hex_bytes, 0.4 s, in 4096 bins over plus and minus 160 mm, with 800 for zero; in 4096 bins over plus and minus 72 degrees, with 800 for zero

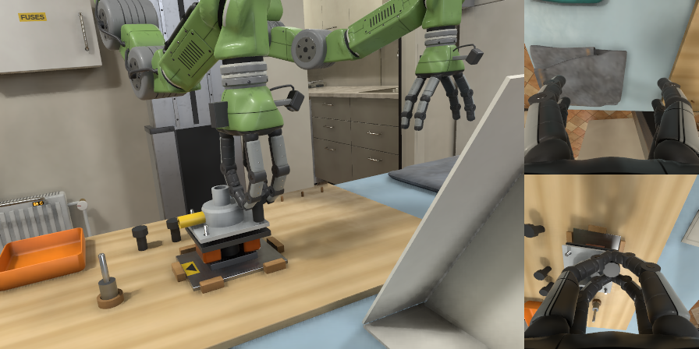R -23 163 517, 0 100 0, 57 0 -82, 0, tips 19 -5 146, 18 5 146, -18 4 147, -18 -6 147. L 366 127 835, 0 100 0, -91 0 -41, 126, tips 18 74 147, 18 -74 147, -18 -74 147, -18 74 147. Base. Camera 280, -2 25 97, 100 9 0

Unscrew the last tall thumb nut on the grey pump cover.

8017FF7F88037FE271FF77F589276780074A6FD8007587068008AC708800800800800800800000800800800800800800800800800800800800800800800
